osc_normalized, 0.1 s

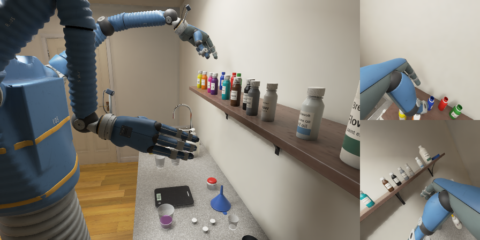R 649 -242 516, 81 43 -41, 50 -86 9, 154, tips 26 -17 196, 37 167 199, 7 168 200, -22 168 194. L 935 257 818, 42 -45 -79, -74 -68 0, 42, tips 27 -28 198, 27 -122 200, 11 -70 120, -18 -64 107. Camera 553 -909 781, 16 94 -29, 99 -17 0

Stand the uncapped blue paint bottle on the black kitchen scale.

[0.002, -0.002, -0.001, 0.000, 0.000, 0.000, -1.00, 0.000, 0.000, 0.000, 0.000, 0.000, 0.000, 0.000, 0.000, 0.000, 0.000, 0.000, 0.000, 0.027, -0.027, -0.087, 0.000, 0.000, 0.000, 0.45, 0.000, 0.000, 0.000, 0.000, 0.000, 0.000, 0.000, 0.000, 0.000, 0.000, 0.000, 0.000]
